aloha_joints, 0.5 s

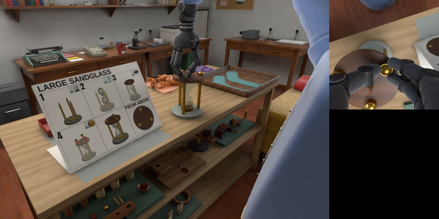R joints 142 33 -118 120 -71 38 105, 610 -138 216, 0 0 -100, 39 92 0, 10, tips 0 -17 176, 15 15 178, -15 16 178. Torso joints 439. Base. Camera 25 578 493, 63 -64 -44, -71 -70 -1
[2.481, 0.573, -2.057, 2.093, -1.248, 0.667, 1.839, 0.07, 0.000, -0.017, 0.176, 0.015, 0.015, 0.178, -0.015, 0.016, 0.178, 0.439, 0.000, 0.000, 0.000]

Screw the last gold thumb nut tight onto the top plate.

[2.473, 0.577, -2.050, 2.096, -1.250, 0.664, 2.577, 0.00, 0.000, -0.003, 0.170, 0.015, 0.002, 0.173, -0.015, 0.005, 0.174, 0.439, 0.000, 0.000, 0.000]
